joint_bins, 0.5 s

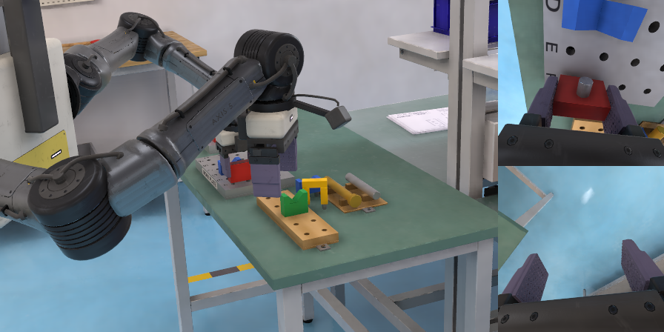R joints 88 28 -64 85 86 -115 56, 576 -159 305, 0 0 -100, 0 -100 0, 94. L joints 44 99 -68 122 83 -67 -28, 310 503 62, 0 0 -100, 82 58 0, 56. Torso joints 280. Base. Camera 846 -1174 699, -27 90 -34, 96 27 -7

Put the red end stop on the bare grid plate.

128 128 128 128 128 128 128 255 126 126 126 127 125 132 129 120 128 128 128 128
